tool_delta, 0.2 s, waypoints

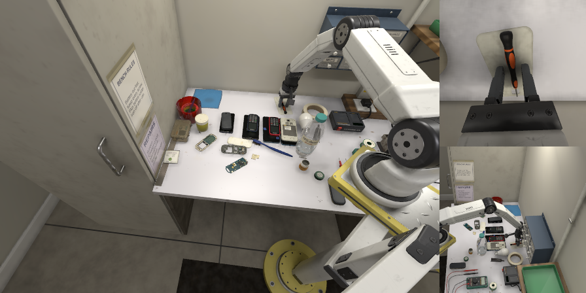R 317 665 775, 0 100 0, -100 0 -2, 26. Camera 679, 0 79 61, 100 0 0

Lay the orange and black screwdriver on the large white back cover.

R500500500
